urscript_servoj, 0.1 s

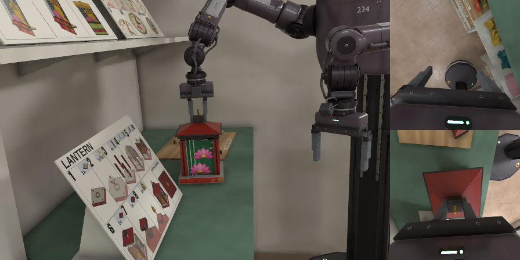R joints -50 135 26 97 -55 23 90, 501 -356 208, 0 0 -100, -68 73 0, 33. L joints 84 33 -92 89 -84 -5 146, 503 144 160, 0 0 -100, 0 -100 0, 110. Torso joints 824. Base. Camera 1336 541 479, -65 -72 -25, -73 68 -7
servoj([-0.8709, 2.3525, 0.4618, 1.6864, -0.9556, 0.3988, 1.5726]) # right
rq_move(178) # right
servoj([1.4586, 0.5829, -1.6053, 1.5590, -1.4715, -0.0940, 2.5438]) # left
rq_move(0) # left
set_torso([0.824])
set_base([0.000, 0.000, 0.0000])

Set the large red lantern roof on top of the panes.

servoj([-0.8759, 2.3523, 0.4622, 1.6870, -0.9519, 0.3950, 1.5744]) # right
rq_move(255) # right
set_base([0.000, 0.000, 0.0002])
